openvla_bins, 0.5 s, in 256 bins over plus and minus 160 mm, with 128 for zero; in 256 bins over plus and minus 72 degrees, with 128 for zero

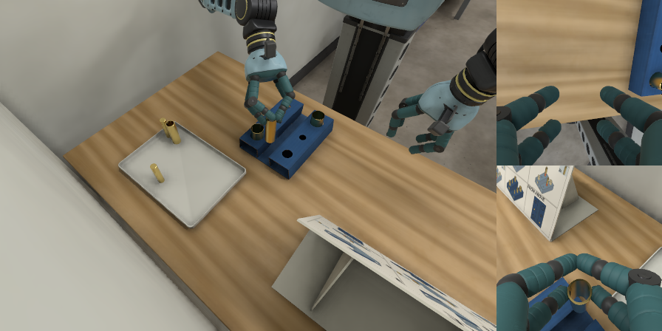R 50 -101 570, 16 98 7, -98 17 -8, 0, tips 18 -7 128, 19 4 127, -19 17 130, -19 -17 131. L 326 -63 557, -17 41 90, -75 -64 15, 36, tips 19 27 132, 19 -26 131, -19 -26 131, -19 26 132. Base. Camera 594, -3 -56 -83

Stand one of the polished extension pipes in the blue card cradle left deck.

152 148 151 128 124 121 0 128 128 128 128 128 128 128 128 128 128 128 128 128 128 128 128 128 128 83 128 128 128 128 128 128 128 128 128 128 128 128 128 128 128
